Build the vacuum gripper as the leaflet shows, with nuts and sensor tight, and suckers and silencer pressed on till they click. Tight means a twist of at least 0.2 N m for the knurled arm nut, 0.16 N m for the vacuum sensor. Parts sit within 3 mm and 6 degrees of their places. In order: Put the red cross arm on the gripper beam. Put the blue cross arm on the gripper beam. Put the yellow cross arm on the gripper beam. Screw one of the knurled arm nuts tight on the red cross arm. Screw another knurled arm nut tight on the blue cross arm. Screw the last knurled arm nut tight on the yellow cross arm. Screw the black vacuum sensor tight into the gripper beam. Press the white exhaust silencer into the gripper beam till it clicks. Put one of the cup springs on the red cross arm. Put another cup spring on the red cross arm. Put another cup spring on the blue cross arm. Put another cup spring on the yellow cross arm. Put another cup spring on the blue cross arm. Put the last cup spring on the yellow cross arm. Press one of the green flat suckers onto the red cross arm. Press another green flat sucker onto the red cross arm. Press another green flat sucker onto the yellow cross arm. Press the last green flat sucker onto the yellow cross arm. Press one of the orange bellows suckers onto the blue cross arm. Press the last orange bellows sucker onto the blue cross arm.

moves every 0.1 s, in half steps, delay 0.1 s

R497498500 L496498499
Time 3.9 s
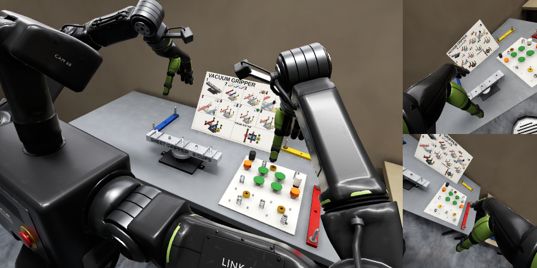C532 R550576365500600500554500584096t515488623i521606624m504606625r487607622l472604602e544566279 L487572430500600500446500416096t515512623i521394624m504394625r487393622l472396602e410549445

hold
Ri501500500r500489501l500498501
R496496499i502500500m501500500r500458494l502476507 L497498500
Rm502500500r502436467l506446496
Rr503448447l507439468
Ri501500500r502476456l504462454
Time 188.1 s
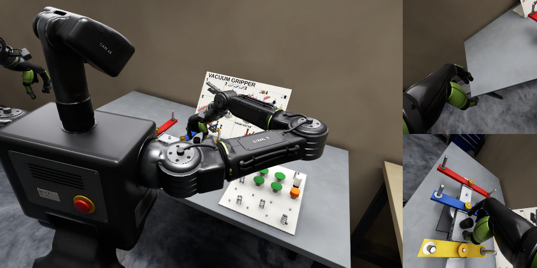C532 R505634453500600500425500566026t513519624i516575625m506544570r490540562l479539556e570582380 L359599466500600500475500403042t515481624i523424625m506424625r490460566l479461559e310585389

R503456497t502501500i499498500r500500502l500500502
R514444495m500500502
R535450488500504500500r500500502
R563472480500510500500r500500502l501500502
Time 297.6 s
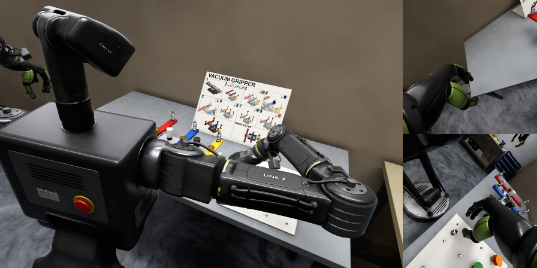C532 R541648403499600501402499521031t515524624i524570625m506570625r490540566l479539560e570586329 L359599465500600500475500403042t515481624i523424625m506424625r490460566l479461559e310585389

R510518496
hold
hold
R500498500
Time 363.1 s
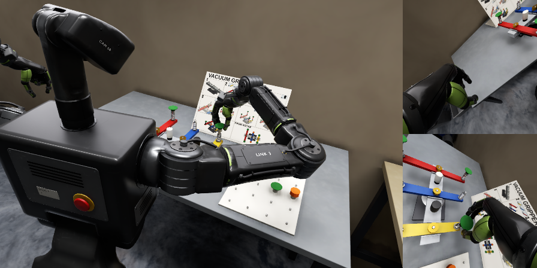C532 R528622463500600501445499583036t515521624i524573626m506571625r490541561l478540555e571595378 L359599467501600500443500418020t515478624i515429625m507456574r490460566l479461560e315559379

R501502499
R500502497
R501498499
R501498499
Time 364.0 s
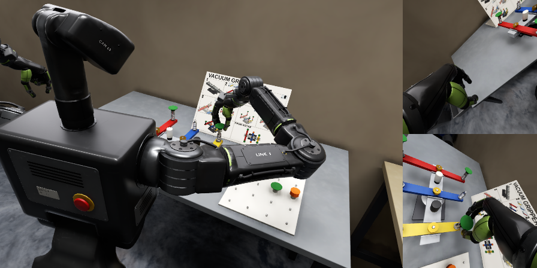C532 R528622463500600501445499583036t516521624i524573626m506571625r490541561l478540555e571595378 L359599467501600500443500418020t515478624i515429625m507456574r490460566l479461560e315559379

R500488497
R500478497
R500474500
R500478500
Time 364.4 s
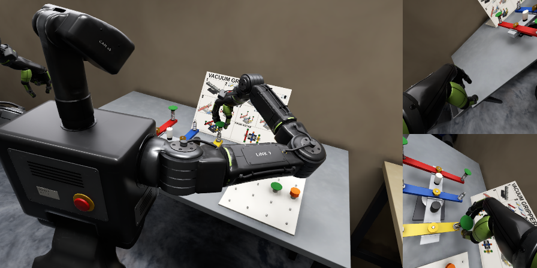C532 R528619463500600501445499583036t516521624i524573626m506571625r490541561l478540555e570594378 L359599467501600500443500418020t515478624i515429625m507456574r490460566l479461560e315559379

R501488499
R501494499
hold
hold
hold
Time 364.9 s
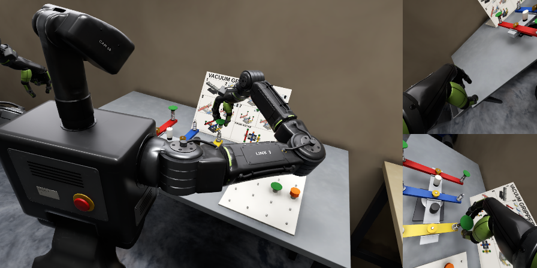C532 R528618463500600501445499583036t516521624i524573626m506571625r490541561l478540555e570593379 L359599467501600500443500418020t515478624i515429625m507456574r490460566l479461560e315559379

R499502499t499505500m500498500
R499506499
R500508500
R500508500
R500508497
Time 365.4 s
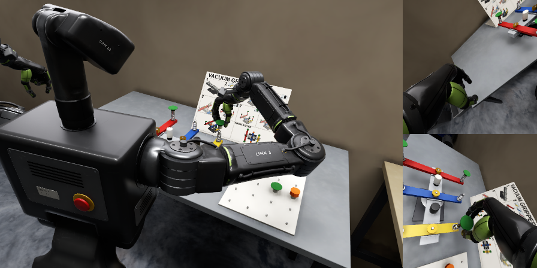C532 R528619464500600501445499583036t514521625i524572626m506572626r490541561l478540555e570594379 L359599467501600500443500418020t515478624i515429625m507456574r490460566l479461560e315559379

R500508497
R501508499
R501508499
hold
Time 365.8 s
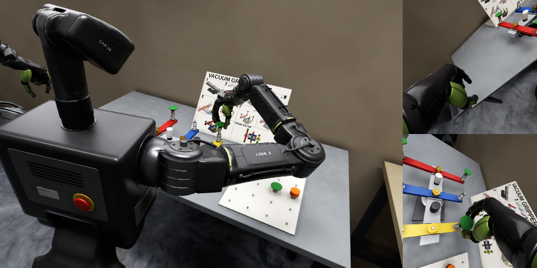C532 R528621464500600501445499583036t514521625i524572626m506572626r490541561l478540555e570595378 L359599467501600500443500418020t515478624i515429625m507456574r490460566l479461560e315559379

R500502497
R499502499
R499502499
hold
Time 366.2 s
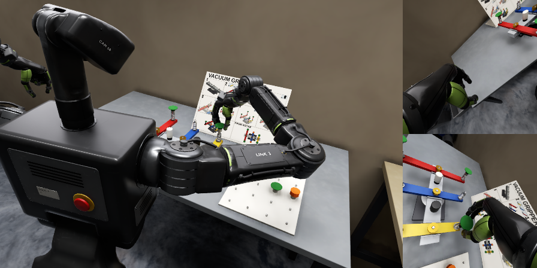C532 R528622464500600501445499583036t514521625i524572626m506572626r490541561l478540555e570595378 L359599467501600500443500418020t515478624i515429625m507456574r490460566l479461560e315559379

R500502497
R501504499
R501504499
R500504497t501505499
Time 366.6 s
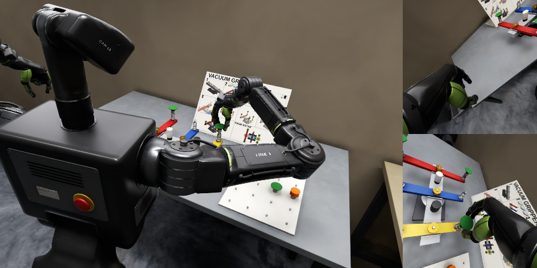C532 R528623464500600501445499583036t514521625i524572626m506572626r490541561l478540555e570595378 L359599467501600500443500418020t515478624i515429625m507456574r490460566l479461560e315559379

R500504497
hold
hold
hold
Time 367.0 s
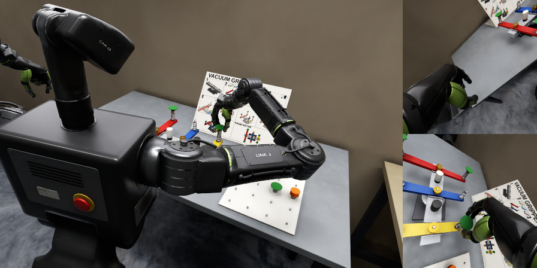C532 R528624464500600501445499583036t515521625i524572626m506572626r490541561l478540555e571596378 L359599467501600500443500418020t515478624i515429625m507456574r490460566l479461560e315559379

R501500499t501509498i500495499m500496499
R501504499t501514497i500493499m500493498r500500498l501500499
R499506499t501516496i499492498r500500497l501501498
R499508499m500492498
R500508497i499492498r500501497l500501498
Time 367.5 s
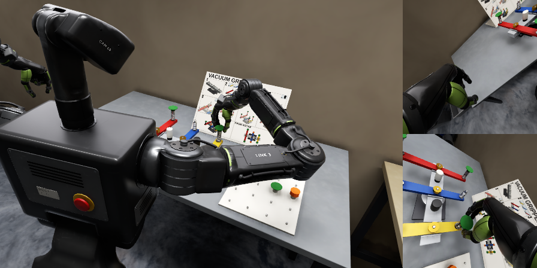C532 R528625464500600501445499583035t515522624i524572625m506571626r490541559l479541554e571596378 L359599467501600500443500418020t515478624i515429625m507456574r490460566l479461560e315559379

R500510497t502515497l500500498
R500508497l500501498
R500502497r499501498
R501498499
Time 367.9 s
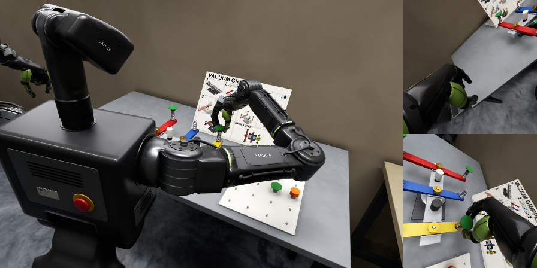C532 R528625464500600501445499583034t515522624i524572625m506571626r490542557l479541552e571596377 L359599467501600500443500418020t515478624i515429625m507456574r490460566l479461560e315559379

hold
R500500497
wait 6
R500498497
R500496497
hold
R500496497500500500500
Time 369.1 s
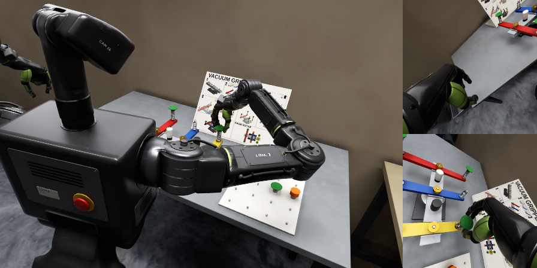C532 R528625464500600500445500583035t515522624i524572625m506571626r490543556l478542551e571596378 L359599467501600500443500418020t515478624i515429625m507456574r490460566l479461560e315559379

hold
hold
R500494497
hold
R500492497
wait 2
R500496497t501511498i499494499m499494498
Rt500504500i500498500m500498500
Rt500499500i500501500m500501500
Rt500497500i500503500m500503500
Rt500495500i500505500m500505500
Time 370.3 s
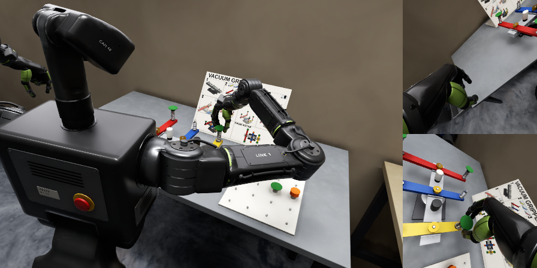C532 R528625464500600501445500583038t515521625i524574625m506572626r490543556l478542551e571596378 L359599467501600500443500418020t515478624i515429625m507456574r490460566l479461560e315559379

Rt500491500i500509500m500510499r500500503l501498502
Rt500493500i500505500m500507499r500499504l500499503
Rt500496500r500498507l501498506
Ri499500500r500499504
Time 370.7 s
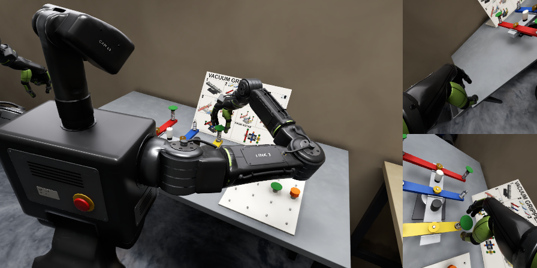C532 R528625464500600501445500583053t515513625i524581625m506581625r490542559l478541553e571596378 L359599467501600500443500418020t515478624i515429625m507456574r490460566l479461560e315559379

R501496499r500501503l500500503
R505478493r500500502l500500502
R512462486500502500500r500500502
R531466472500510500500
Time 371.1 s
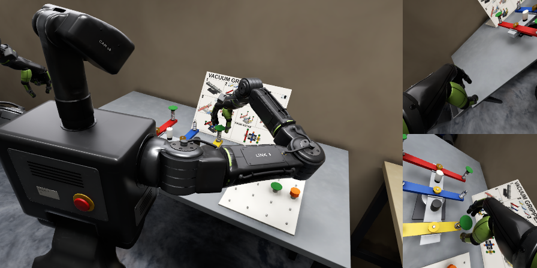C532 R528622463500600501445500583054t515512625i523581625m506581625r490541564l478540558e571595377 L359599467501600500443500418020t515478624i515429625m507456574r490460566l479461560e315559379

R550480454500520500500r500499501l500500501
R564504442500524500500r500499501
R571522438500524500500
R572536440500526500500r500500501l501499501
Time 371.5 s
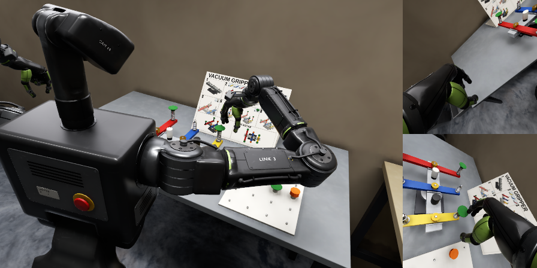C532 R539620453501600501457500590054t515512625i523581625m506581625r490540565l478540559e574593361 L359599467501600500443500418020t515478624i515429625m507456574r490460566l479461560e315559379

R568542441500526500500
R566546442499526501500
R566546442499524501500
R568548444500524500500
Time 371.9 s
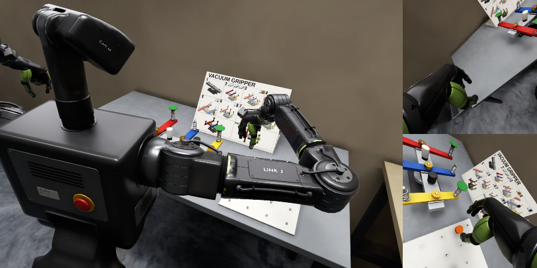C532 R554629441500600500476500597054t515512625i523581625m506581625r490540566l479539560e573589342 L359599466501600500443500418020t515478624i515429625m507456574r490460566l479461560e315559379

R568550444500524500500
R568548444499524499500
R566548445499524499500t500499500i500501500m500501500
R562548446500524500500e484482455
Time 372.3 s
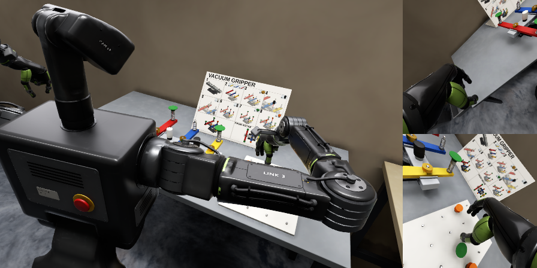C532 R569640428500600500494500600054t515512625i523581625m506581625r490540566l479539560e570583329 L359599466501600500443500418020t515478624i515429625m507456574r490460566l479461560e315559379

R555546453500522500500
R538538468500514500500
R521532481
R509516495
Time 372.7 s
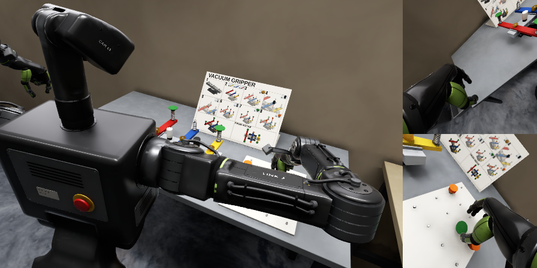C532 R579650419500600500507500600055t515512625i523582625m506582625r490540566l479539560e568581324 L359599466501600500443500418020t515478624i515429625m507456574r490460566l479461560e315559379

R501504499
hold
hold
hold
hold
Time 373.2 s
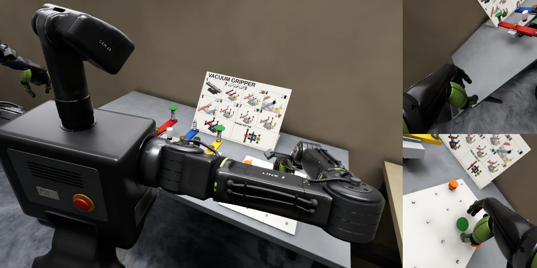C532 R580651419500600500507500600055t515512625i523582625m506582625r490540566l479539560e568581324 L359599466501600500443500418020t515478624i515429625m507456574r490460566l479461560e315559379

R498500504
hold
R498500504
hold
hold
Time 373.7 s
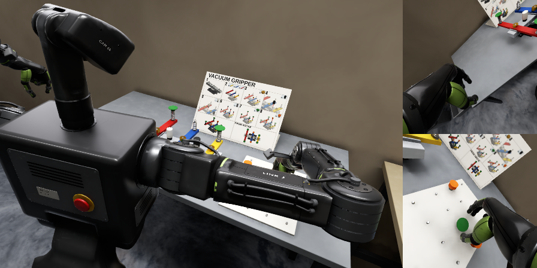C532 R579651419500600500507500600055t515512625i523582625m506582625r490540566l479539560e568581325 L359599466501600500443500418020t515478624i515429625m507456574r490460566l479461560e315559379

hold
R500512500
R500528500
R499532501
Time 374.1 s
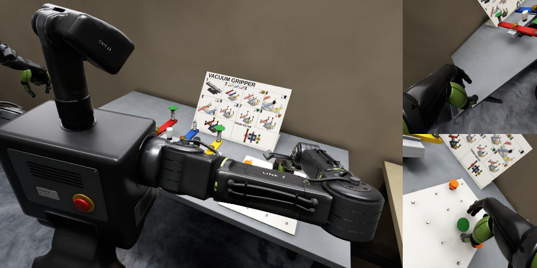C532 R579654419500600500506500600055t515512625i523582625m506582625r490540566l479539560e568582325 L359599466501600500443500418020t515478624i515429625m507456574r490460566l479461560e315559379

R499524501
R500516500
hold
R500502500
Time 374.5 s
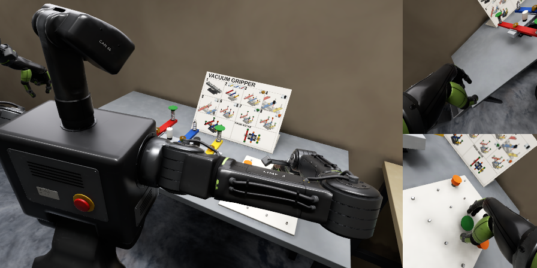C532 R579658419500600500507500600055t515512625i523582625m506582625r490540566l479539560e569582326 L359599466501600500443500418020t515478624i515429625m507456574r490460566l479461560e315559379

Rt500504500i500496500m500496500
Ri500498500m500498500r500500499l500501499
Ri500497500m500496500r500499500
Rt500504500i500498500m500498500r500500499l500500499
